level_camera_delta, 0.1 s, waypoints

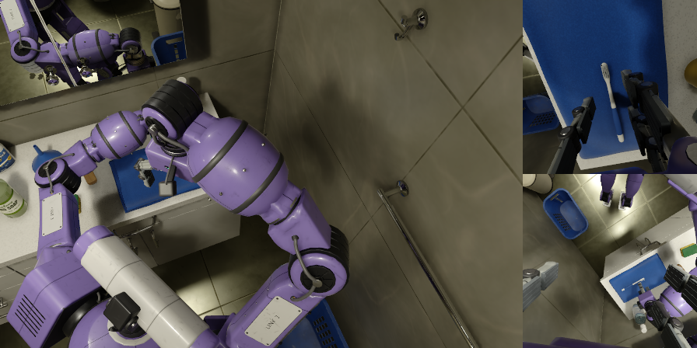R -97 732 360, 0 100 0, -93 0 38, 128. L -247 1257 737, 0 100 1, -39 -1 92, 45. Camera 1368, 6 88 47, 100 -7 0

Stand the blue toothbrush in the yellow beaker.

R499500500500500500501 L506499500500499499500
